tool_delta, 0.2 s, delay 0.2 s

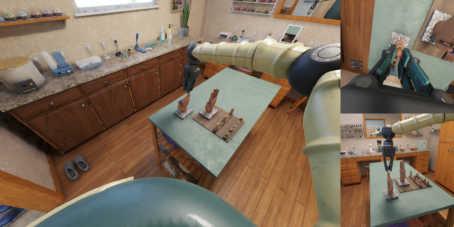R 118 471 690, -5 100 5, 70 7 -71, 16. Base. Camera 685, 0 72 70, 100 0 0

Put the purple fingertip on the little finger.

R500501505500500500493 B500500500
